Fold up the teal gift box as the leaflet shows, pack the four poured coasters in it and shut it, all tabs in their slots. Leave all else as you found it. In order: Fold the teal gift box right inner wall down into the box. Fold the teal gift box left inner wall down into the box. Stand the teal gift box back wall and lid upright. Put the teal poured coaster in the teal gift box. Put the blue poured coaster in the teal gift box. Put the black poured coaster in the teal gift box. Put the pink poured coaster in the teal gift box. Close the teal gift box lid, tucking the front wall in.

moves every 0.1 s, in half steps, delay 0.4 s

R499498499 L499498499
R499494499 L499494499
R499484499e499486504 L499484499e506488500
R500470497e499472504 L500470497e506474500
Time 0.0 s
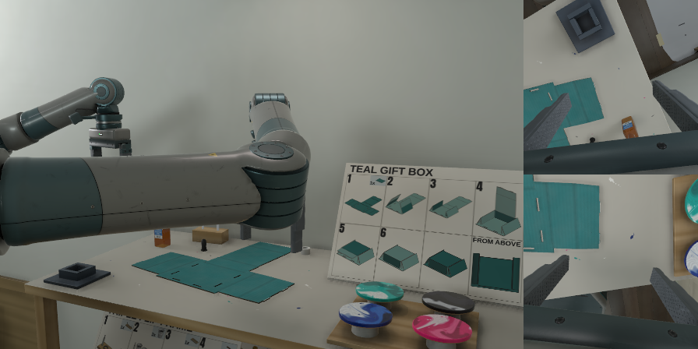C508 R504573493500600500572500430128e500527411 L403561570500600500428500569128e324525567

R500454497e499458504 L498454496e506458500
R498442496e497450506 L498440496e506448500
R497436497e497444506 L498436496e506442500
R499436499e497442506 L499436499e506442500
R499438499e497442506 L499438499e506442500
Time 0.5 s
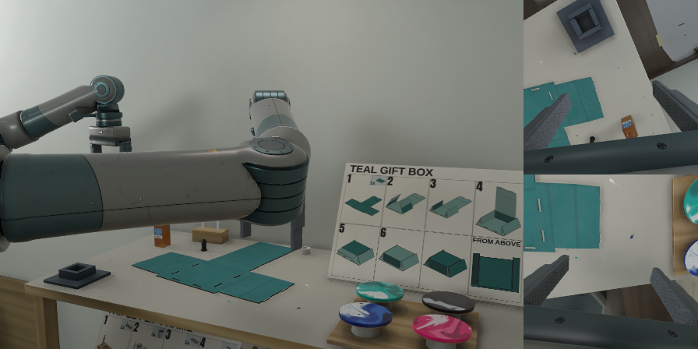C508 R504571493500600500572500430128e500525411 L403560570500600500428500569128e324523567

R499438499e497444506 L499438499e506442500
R499440499e497444506 L500440497e506444500
R499440499e497444506 L500440497e506446500
R500442497e499446504 L500442497e506446500
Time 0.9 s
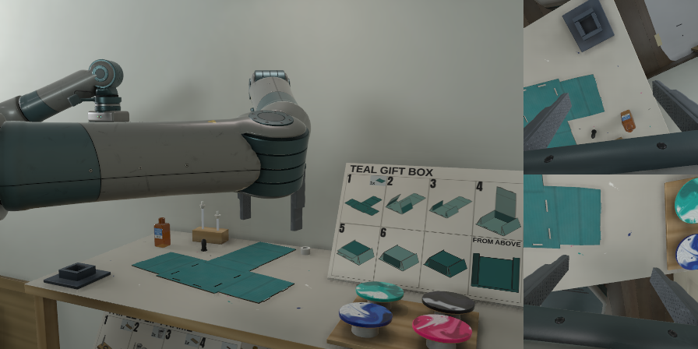C508 R504560493500600500572500430128e500516411 L403549570500600500428500569128e324513567

R500442497e499444504 L500442497e506444500
R499442499e499444504 L499442499e506444500
R499444499e497446506 L499442499e506446500
R497450497e499450504 L499450499e503450500
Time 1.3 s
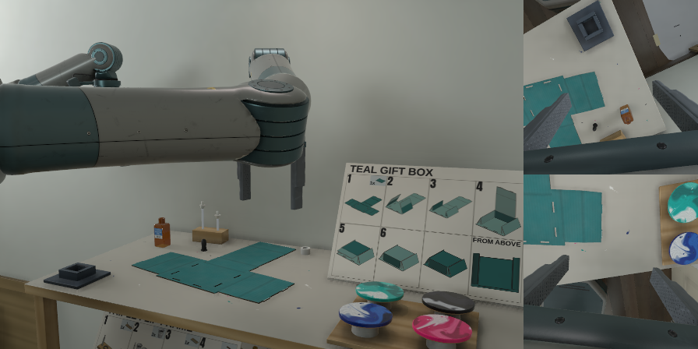C508 R504550493500600500572500430128e500506411 L403538570500600500428500569128e324503567

R497464497e499462504 L497464497e503462500
hold
hold
L500496497
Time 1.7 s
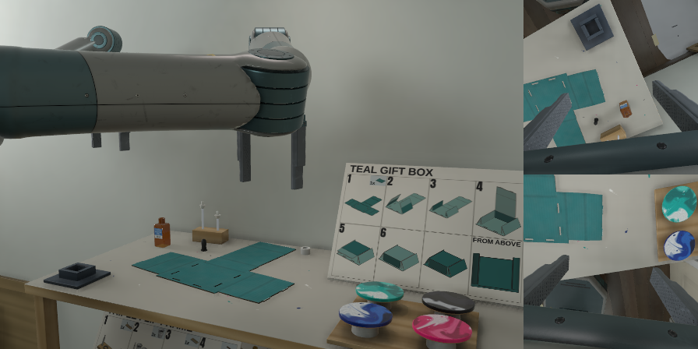C508 R504541493500600500572500430128e500496411 L403529570500600500428500569128e324494567

hold
hold
hold
hold
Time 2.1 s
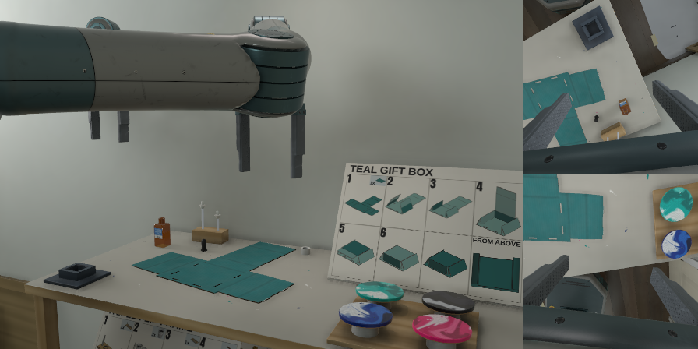C508 R504536493500600500572500430128e500491410 L403525570500600500428500569128e324489567

B506500498
B517501495
B528501492
B536501489
B541501488
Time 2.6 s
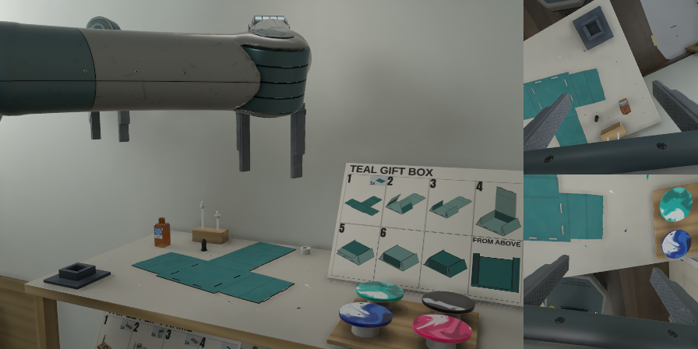C508 R504536493500600500572500430128e500491410 L403524569500600500428500569128e324489567

B541502488
B537501489
B529501491
B519501494
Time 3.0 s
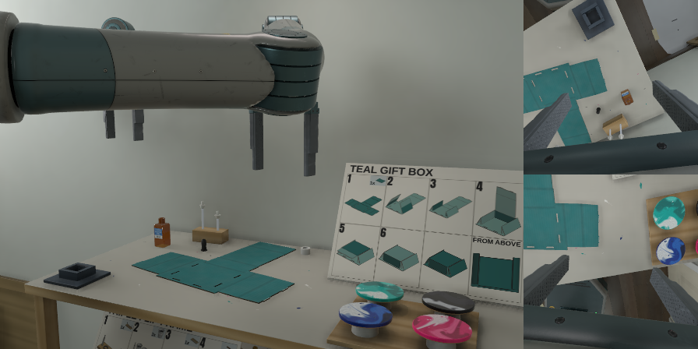C508 R513536497500600500570500429128e507491415 L414524576500600500430500571128e335489575

R495494493
hold
hold
hold
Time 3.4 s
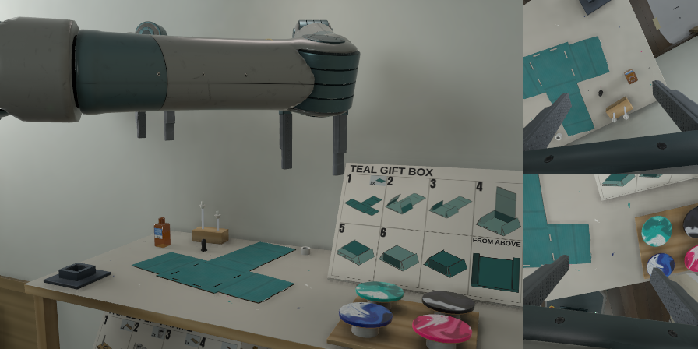C508 R527537504500600500568500426128e518491421 L430525586499600500432500573128e351489587

hold
hold
hold
hold
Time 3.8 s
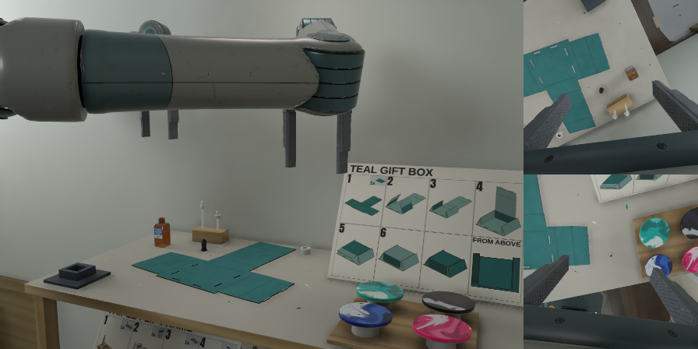C508 R528536503500600500567500426128e520491421 L431524586500600500432500574128e353489588

R495498496500500500495 L498498493500500500492
R490508500e499496504 L507512485497498498500e501502498
R485522503502498501490e500494500 L518532474493498492478e494498501
R477542507502496501500e501506498 L536564452488494486500e488504503
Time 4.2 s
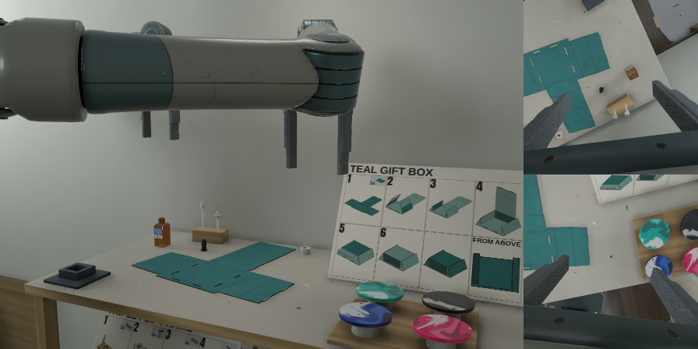C508 R529536504500600500567500426128e519491422 L432525587500600500432500574128e353489588

R467556509503492502486 L549590432482492481475
R457574512503490502500 L558610414477490477500
R452586513503490502485 L565618406476490473475e498584496
R449594516503490502500 L567616400474490472500e495592493
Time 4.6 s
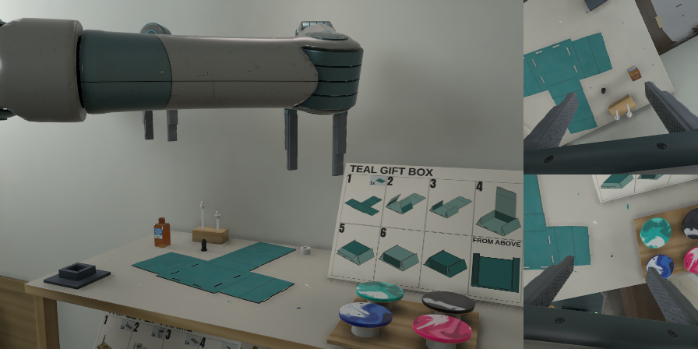C508 R527538504500600500568500426113e520490422 L433527585501600498432502573097e353489588

R446598516505490504487 L566614394474490469475e496596489
R448598517505490504500 L572618391472488470500e502606484
R449596519505490504490 L576622392472488470479e509610476
R455598518503490502500 L577630397474490472500
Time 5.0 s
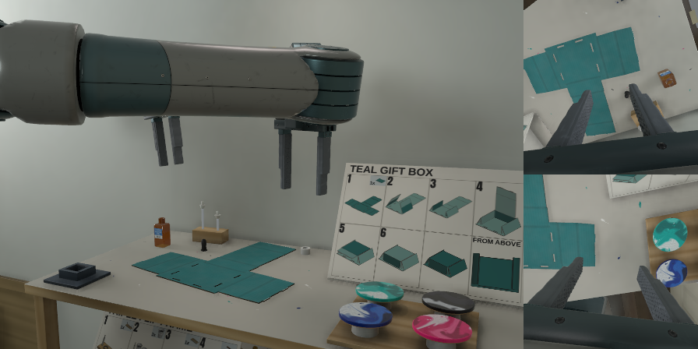C508 R521550506499600501571502430084e520495421 L443544572513598488429518568047e351497588

R460600514503492502494 L567638410477492474500
R467604509503494502500 L545652436485494480500
R472602506503494502497 L526660464492496488500
R480598502 L511642486
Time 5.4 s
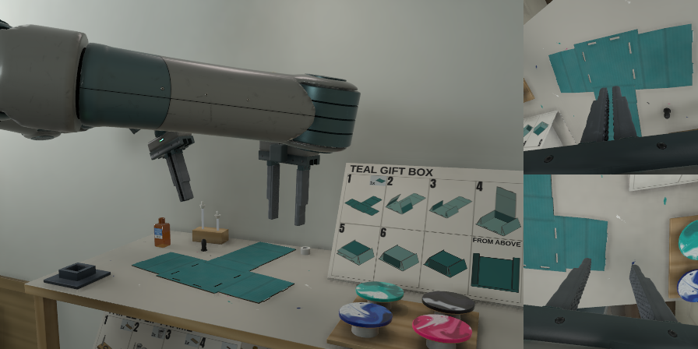C508 R514565509497600503575504434061e518505422 L454562557528593476430537561007e352513586

R487590500 L505614494e504556473
R494574498 L504580495501498498500
R496554499 L505556494
R496530499 L503530492
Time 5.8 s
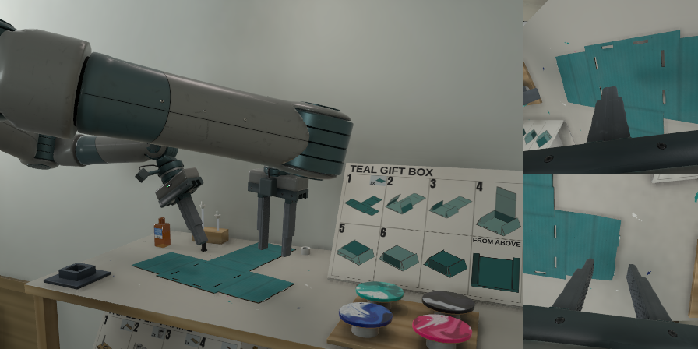C508 R507585512495600504578507438052e516515424 L465590543542585466433553552000e353532580

R497516500 L502528494
hold
R503502500
hold
